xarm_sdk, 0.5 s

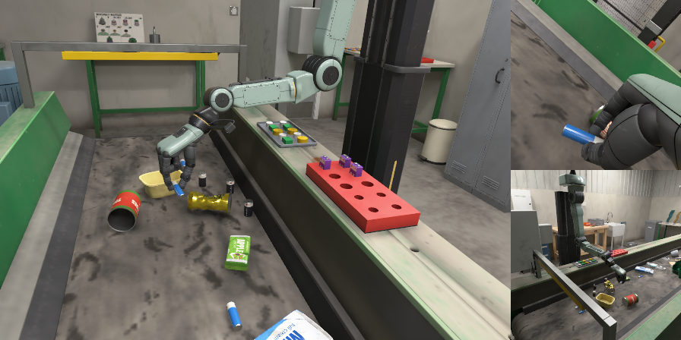R 591 117 123, 9 8 -99, 96 26 11, 4, tips 20 40 149, 21 71 150, 8 54 75, -14 52 67. Base. Camera 681 1051 590, -30 -86 -41, -95 30 5
arm.set_servo_cartesian([590.7, 117.0, 122.6, 173.9, -3.3, 105.5])
arm.set_gripper_position(28)
arm.move_thumb(19.9, 39.6, 148.8)
arm.move_index(21.3, 70.8, 150.3)
arm.move_middle(8.4, 54.3, 75.2)
arm.move_ring(-13.6, 51.8, 67.1)
base.move(0.0, 0.0, 0.0)

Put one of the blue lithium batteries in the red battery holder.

arm.set_servo_cartesian([552.4, 192.4, 164.2, 170.2, 7.9, 119.1])
arm.set_gripper_position(0)
arm.move_thumb(23.0, 57.8, 142.7)
arm.move_index(24.3, 52.5, 143.3)
arm.move_middle(8.3, 54.3, 75.1)
arm.move_ring(-13.6, 51.5, 66.9)
